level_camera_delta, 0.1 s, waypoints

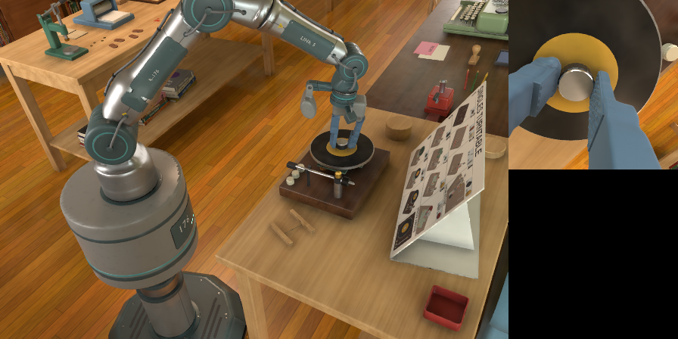R 152 768 1026, -12 99 2, -98 -12 15, 32. Base. Camera 876, -7 63 77, 99 10 0

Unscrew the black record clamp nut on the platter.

R503501489500413500492 B500500500
